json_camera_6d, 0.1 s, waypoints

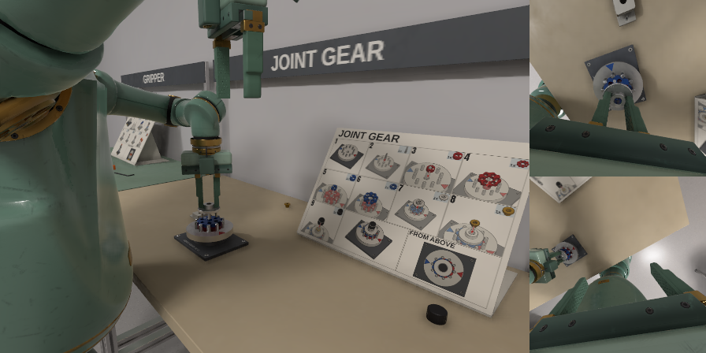R -40 -121 426, 0 97 24, 41 22 -88, 110. L -132 60 725, 0 97 24, 99 -4 17, 25. Base. Camera 338, 0 -97 -24
{"right": {"position": [-0.040, -0.121, 0.426], "rotation": [0.911, -0.097, 0.401, 0.412, 0.222, -0.883], "gripper": 0.110}, "left": {"position": [-0.132, 0.060, 0.725], "rotation": [-0.172, -0.236, 0.956, 0.985, -0.037, 0.168], "gripper": 0.025}, "base": [0.000, 0.000, 0.000]}

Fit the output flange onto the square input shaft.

{"right": {"position": [-0.040, -0.121, 0.426], "rotation": [0.911, -0.097, 0.401, 0.412, 0.222, -0.884], "gripper": 0.110}, "left": {"position": [-0.133, 0.069, 0.728], "rotation": [-0.163, -0.237, 0.958, 0.987, -0.035, 0.159], "gripper": 0.000}, "base": [0.000, 0.000, 0.000]}
